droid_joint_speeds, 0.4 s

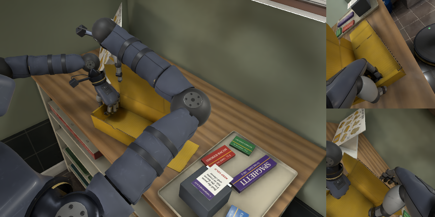R joints 108 20 -79 93 71 -94 69, 561 -17 1163, 4 0 -100, 100 3 4, 80, tips 15 -1 124, 21 94 125, 4 94 125, -12 94 121, -28 95 107. L joints 90 31 -93 81 108 -71 -52, 556 104 923, 5 23 -97, 13 96 24, 4, tips 15 -33 123, 19 -51 123, 4 -52 122, -12 -52 120, -28 -54 109. Torso joints 659. Base. Camera -72 -450 1653, 69 31 -66, 44 -90 3

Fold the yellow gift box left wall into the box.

[0.00, 0.00, 0.00, 0.00, 0.00, 0.00, 0.00, 0.17, 0.000, 0.000, 0.000, 0.000, 0.000, 0.000, 0.000, 0.000, 0.000, 0.000, 0.000, 0.000, 0.000, 0.000, 0.000, -0.02, 0.00, 0.00, -0.01, -0.01, 0.01, -0.01, 1.00, 0.000, 0.000, 0.000, 0.000, 0.000, 0.000, 0.000, 0.000, 0.000, 0.000, 0.000, 0.000, 0.000, 0.000, 0.000, 0.000, 0.000, 0.000, 0.000]
